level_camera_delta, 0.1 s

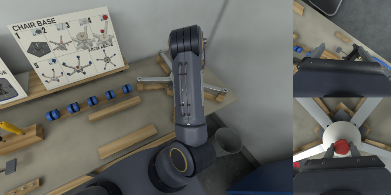R 223 611 607, 0 100 0, 42 0 91, 47. L -492 424 -22, 0 100 0, -58 0 -81, 110. Base. Camera 1507, 0 82 57, 100 0 0

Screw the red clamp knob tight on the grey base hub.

R500500500500500500519 L500500500 B500500500
